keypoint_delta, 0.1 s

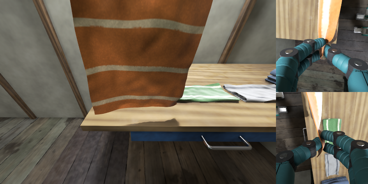R 120 -202 226, -6 98 19, 1 -19 98, 0, tips 0 -5 143, 12 6 145, -12 8 145. L -98 -203 222, 20 96 18, 0 19 -98, 0, tips 0 6 146, 12 -2 147, -12 -6 147. Base. Head 0 32. Camera 1066, 0 53 85, 100 0 0

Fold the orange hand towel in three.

R500501483500500498500500498t500507496i500494497m500494497 L499501485t500485493i500511494m500511494 B500500500 E500500
